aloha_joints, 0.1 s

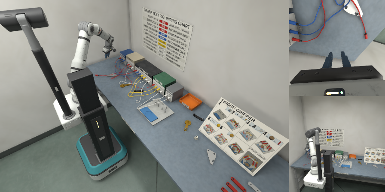R joints 53 35 94 26 49 -93, 471 -432 163, 31 13 -94, -39 92 0, 28. Torso joints 519. Base. Camera -1016 149 1015, 59 -43 -68, -58 -81 1
[0.932, 0.611, 1.637, 0.446, 0.855, -1.618, 0.25, 0.519, 0.000, 0.000, 0.000]

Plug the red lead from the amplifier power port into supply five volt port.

[0.928, 0.603, 1.649, 0.423, 0.946, -1.853, 0.25, 0.519, 0.000, 0.000, 0.000]
